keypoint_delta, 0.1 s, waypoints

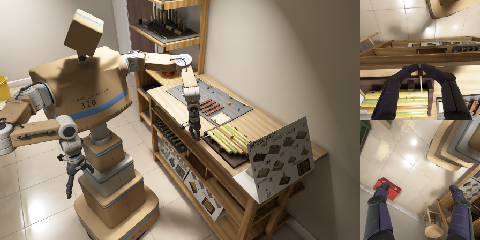R -426 868 692, -6 100 -1, 38 3 93, 126, tips 0 -74 146, 0 74 147. L 93 934 1064, 8 100 5, -53 0 85, 3, tips 0 10 146, 0 -10 147. Base. Camera 1010, 0 60 80, 100 -1 0

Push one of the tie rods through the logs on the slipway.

R500500500501500500498500501t500500500i500500500 L500500501504499495499499503t500495500i500505500 B500499500
